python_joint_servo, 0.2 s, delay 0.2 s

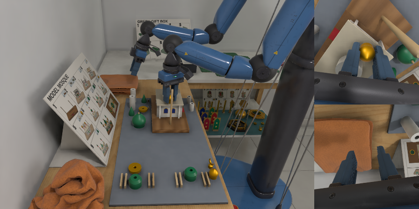R joints -1 19 82 3 -81 -9, 624 -196 128, 33 6 -94, -17 98 0, 40. L joints -20 8 97 0 -105 -40, 460 80 120, 0 0 -100, 87 50 0, 27. Torso joints 785. Base. Camera 556 904 574, -4 -86 -51, -100 4 2
right.servo_j([-0.014, 0.323, 1.429, 0.056, -1.409, -0.159])
right.gripper.move(0.040)
left.servo_j([-0.345, 0.141, 1.697, -0.002, -1.838, -0.701])
left.gripper.move(0.027)
torso.move(0.785)
base.move(0.000, 0.000, 0.000)

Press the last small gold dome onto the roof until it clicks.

left.servo_j([-0.346, 0.140, 1.699, 0.000, -1.839, -0.701])
left.gripper.move(0.041)
